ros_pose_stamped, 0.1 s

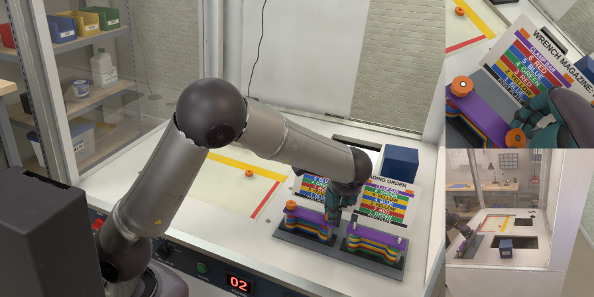R 455 -311 88, -1 0 -100, 98 19 -1, 17, tips 13 30 124, 24 62 124, 5 62 124, -10 40 59, -21 40 54. Base. Camera -337 -417 693, 78 40 -49, 46 -89 1
pose: {position: {x: 0.4553, y: -0.3110, z: 0.0878}, orientation: {x: -0.637, y: -0.771, z: 0.003, w: 0.005}}
gripper: {position: 0.0171}
thumb: {thumb_x: 0.0131, thumb_y: 0.0298, thumb_z: 0.1236}
index: {index_x: 0.0235, index_y: 0.0619, index_z: 0.1244}
middle: {middle_x: 0.0050, middle_y: 0.0619, middle_z: 0.1241}
ring: {ring_x: -0.0095, ring_y: 0.0401, ring_z: 0.0592}
little: {little_x: -0.0212, little_y: 0.0400, little_z: 0.0537}
base: {forward: 0.0000, left: 0.0000, turn_left: 0.000}

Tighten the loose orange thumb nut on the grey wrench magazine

pose: {position: {x: 0.4555, y: -0.3106, z: 0.0873}, orientation: {x: -0.810, y: -0.587, z: 0.001, w: 0.001}}
gripper: {position: 0.0025}
thumb: {thumb_x: 0.0181, thumb_y: 0.0493, thumb_z: 0.1171}
index: {index_x: 0.0220, index_y: 0.0549, index_z: 0.1219}
middle: {middle_x: 0.0059, middle_y: 0.0549, middle_z: 0.1216}
ring: {ring_x: -0.0096, ring_y: 0.0407, ring_z: 0.0575}
little: {little_x: -0.0210, little_y: 0.0404, little_z: 0.0525}
base: {forward: 0.0001, left: 0.0001, turn_left: 0.000}
